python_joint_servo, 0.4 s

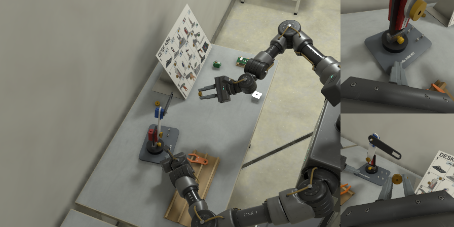R joints 90 44 -104 121 -12 -53 -104, 632 -143 215, 87 35 -34, 49 -75 46, 26. L joints 62 32 -74 85 -36 -23 -102, 685 122 25, 58 -46 -67, -62 -78 0, 0. Torso joints 693. Base. Camera 178 1030 1657, 29 -55 -78, -90 -43 -3
right.servo_j([1.567, 0.763, -1.817, 2.105, -0.211, -0.920, -1.809])
right.gripper.move(0.026)
left.servo_j([1.077, 0.559, -1.289, 1.477, -0.621, -0.396, -1.772])
left.gripper.move(0.000)
torso.move(0.693)
base.move(0.000, 0.000, 0.000)

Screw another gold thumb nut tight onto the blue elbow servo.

right.servo_j([1.471, 0.451, -1.926, 1.930, 0.460, -1.162, -2.140])
right.gripper.move(0.000)
left.servo_j([1.076, 0.536, -1.306, 1.426, -0.651, -0.383, -1.775])
left.gripper.move(0.001)
torso.move(0.686)
